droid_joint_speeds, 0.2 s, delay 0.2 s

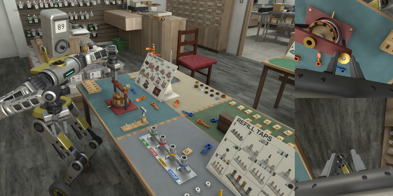R joints 127 90 -109 115 -82 107 -116, 326 -419 182, 0 0 -100, -62 -79 0, 38. L joints 95 68 -73 132 -73 105 125, 307 245 190, 0 0 -100, -85 53 0, 29. Torso joints 346. Base. Camera 960 -1083 817, -25 84 -48, 96 29 0

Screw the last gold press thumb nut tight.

[0.00, 0.00, 0.00, -0.01, 0.00, 0.00, 0.00, 0.65, -0.15, -0.04, 0.17, -0.01, -0.03, 0.06, -1.94, 0.78, 0.000, 0.000, 0.000, 0.00]
